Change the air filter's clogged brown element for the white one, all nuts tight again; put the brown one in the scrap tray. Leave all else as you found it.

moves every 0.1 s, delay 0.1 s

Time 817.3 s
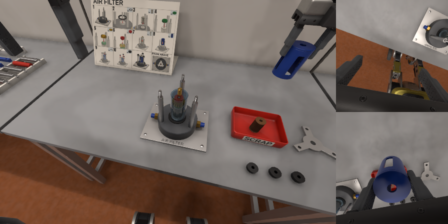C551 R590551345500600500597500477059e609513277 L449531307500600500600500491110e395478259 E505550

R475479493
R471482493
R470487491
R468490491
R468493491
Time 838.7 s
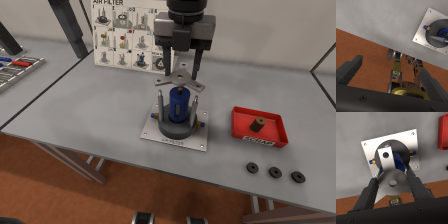C551 R508555324500600500598500479055e574504295 L449531307500600500600500491110e395478259 E505550

R500502501
R501504502
R501506502
R501507501
R501508501
R501508501
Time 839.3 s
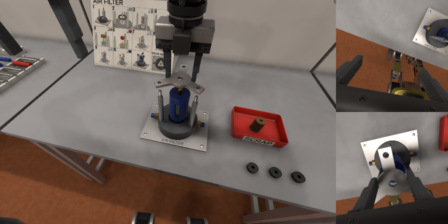C551 R509557325500600500598500479055e574506296 L449531307500600500600500491110e395478259 E505550

R501506500
R501503500
hold
hold
R499500500
hold
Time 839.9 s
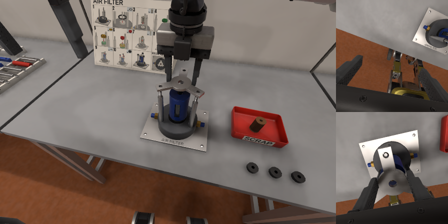C551 R509560325500600500598500479055e575507296 L449531307500600500600500491110e395478259 E505550

R498501499
R498502499
R499502499
R500502500
R501502500
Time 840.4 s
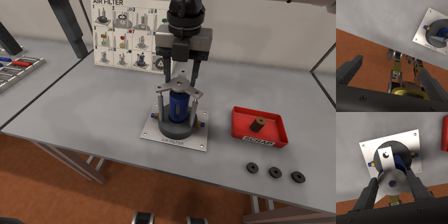C551 R508561325500600500598500479055e574507296 L449531307500600500600500491110e395478259 E505550

R501502500
R500502500
R500502500
hold
R500501500
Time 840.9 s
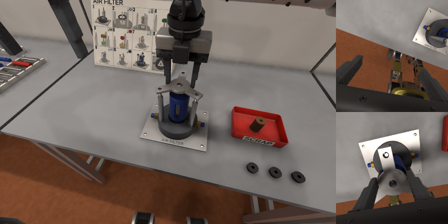C551 R509562325500600500598500479055e575508297 L449531307500600500600500491110e395478259 E505550

R500502500
hold
hold
hold
R500500500
R500501500
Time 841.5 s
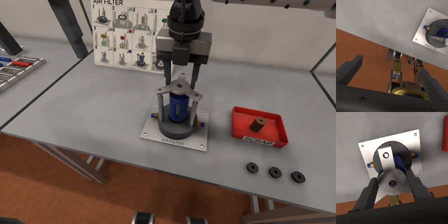C551 R509563325500600500598500479055e575508297 L449531307500600500600500491110e395478259 E505550

R500502500
R500503500
R500503500
R499502500
R499502500
